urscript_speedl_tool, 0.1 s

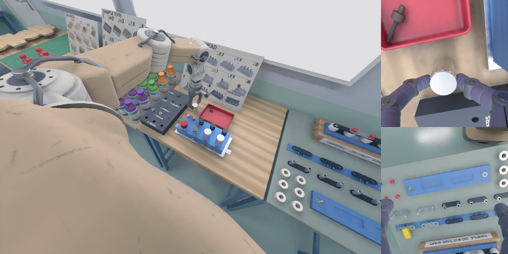R 613 298 -61, 0 100 0, -72 0 70, 126, tips 0 -74 146, 0 74 147. L 23 565 541, 0 100 0, -66 0 -75, 26, tips 0 20 145, 0 -22 146. Base. Head 44 55. Camera 573, 0 82 57, 100 0 0

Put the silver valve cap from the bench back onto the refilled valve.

speedl(in_tool([0.000, 0.000, 0.000, 0.00, 0.00, 0.00]), a=5) # right
rq_move(0) # right
set_thumb([0.000, 0.000, 0.000]) # right
set_index([0.000, 0.000, 0.000]) # right
speedl(in_tool([0.000, 0.005, -0.040, 0.00, 0.00, 0.00]), a=5) # left
rq_move(233) # left
set_thumb([0.000, 0.000, 0.000]) # left
set_index([0.000, 0.000, 0.000]) # left
set_base([0.000, 0.000, 0.00])
set_head([0.00, 0.00])
